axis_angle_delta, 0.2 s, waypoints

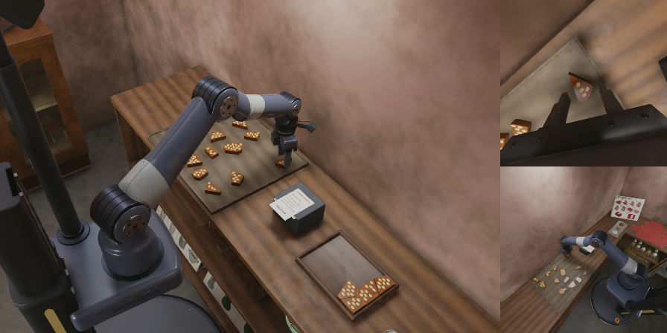R 649 175 46, 0 0 -100, -24 -97 0, 53. Base. Camera -22 -787 1130, 35 63 -69, 87 -49 0

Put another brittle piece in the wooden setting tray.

position: 0.1 -0.1 -0.3; rotation: -0.10 0.11 -0.99 0.5
base: 0.0 0.0 0.0
